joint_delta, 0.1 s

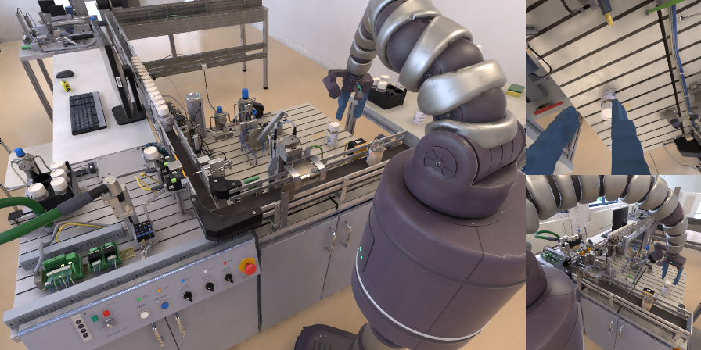R joints 42 25 23 11 -4 15 -25, 271 -665 969, 14 -20 -97, 86 50 2, 60. Torso joints 404. Camera 219 498 1604, 24 -73 -64, -95 -31 -1

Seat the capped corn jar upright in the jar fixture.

R513530471476582498496500
